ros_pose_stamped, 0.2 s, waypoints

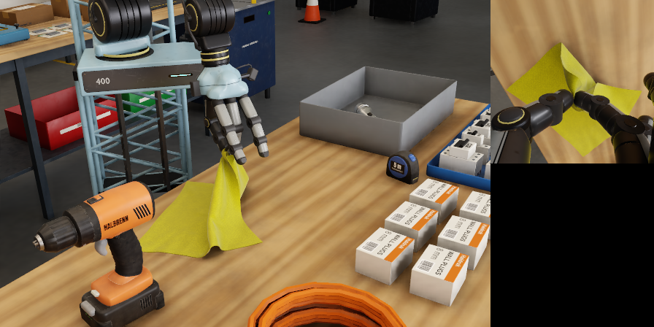R 528 228 129, 13 7 -99, 89 44 15, 0, tips 0 -11 175, 30 95 177, 0 11 178, -30 101 174. Camera 1695 116 641, -89 12 -43, 14 99 -3
pose: {position: {x: 0.5276, y: 0.2277, z: 0.1290}, orientation: {x: 0.527, y: 0.847, z: 0.063, w: 0.039}}
gripper: {position: 0.0000}
thumb: {thumb_x: 0.0000, thumb_y: -0.0107, thumb_z: 0.1753}
index: {index_x: 0.0303, index_y: 0.0946, index_z: 0.1766}
middle: {middle_x: 0.0000, middle_y: 0.0110, middle_z: 0.1783}
ring: {ring_x: -0.0303, ring_y: 0.1014, ring_z: 0.1743}

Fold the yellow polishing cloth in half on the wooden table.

pose: {position: {x: 0.5265, y: 0.2277, z: 0.1378}, orientation: {x: 0.527, y: 0.847, z: 0.062, w: 0.038}}
thumb: {thumb_x: 0.0000, thumb_y: 0.0072, thumb_z: 0.1670}
index: {index_x: 0.0303, index_y: 0.0945, index_z: 0.1767}
middle: {middle_x: 0.0000, middle_y: -0.0177, middle_z: 0.1630}
ring: {ring_x: -0.0303, ring_y: 0.1083, ring_z: 0.1695}
